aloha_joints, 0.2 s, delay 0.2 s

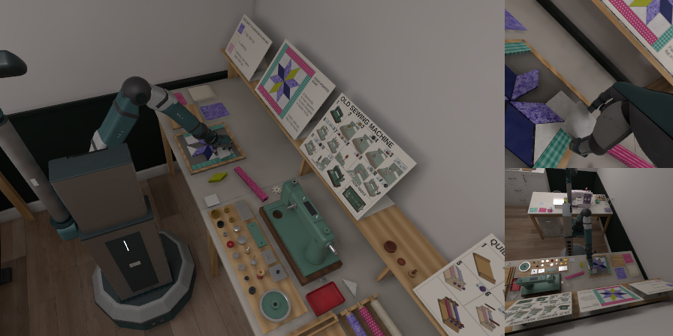R joints 82 29 118 -7 3, 151 -534 77, 3 -4 -100, 10 -99 4, 36, tips 15 12 124, 15 82 125, 7 44 69. Torso joints 558. Base. Camera -906 -142 1247, 58 -31 -75, -40 -91 7
[1.432, 0.508, 2.068, -0.123, 0.044, 0.38, 0.015, 0.012, 0.124, 0.015, 0.082, 0.125, 0.007, 0.044, 0.069, 0.558, 0.000, 0.000, 0.000]

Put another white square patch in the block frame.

[1.308, 0.588, 1.928, -0.063, 0.218, 0.23, 0.015, 0.015, 0.124, 0.015, 0.079, 0.125, 0.007, 0.043, 0.070, 0.558, 0.000, 0.000, 0.000]
